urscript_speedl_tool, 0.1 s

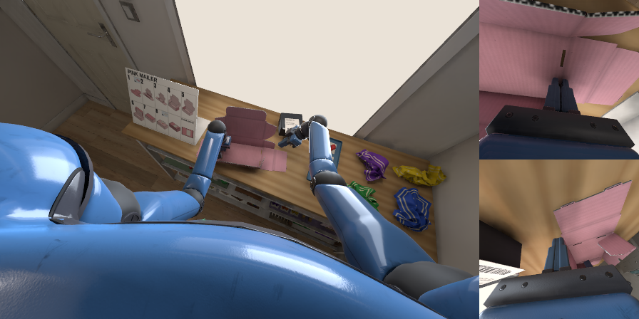R 221 776 501, -50 86 9, -32 -9 -94, 0. L -87 807 498, 4 98 19, -98 -1 21, 7. Camera 824, 0 88 47, 100 0 0

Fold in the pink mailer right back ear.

speedl(in_tool([-0.004, -0.040, 0.018, -0.06, -0.22, 0.00]), a=5) # right
rq_move(255) # right
speedl(in_tool([0.000, 0.000, 0.000, 0.00, 0.00, 0.00]), a=5) # left
rq_move(237) # left
